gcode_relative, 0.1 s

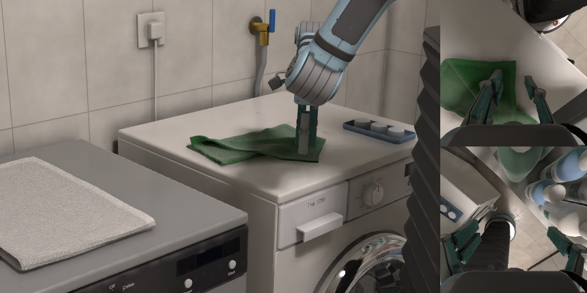R 553 -212 1126, 0 0 -100, 0 -100 0, 120. L 315 344 896, 1 2 -100, -99 15 -1, 44. Camera -1201 456 1405, 94 4 -33, 5 -100 1

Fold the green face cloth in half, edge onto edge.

T2 G91 G1 X-0.4 Y0.1 Z-7.5 A-0.3 B-0.1 C0.2 S43.8
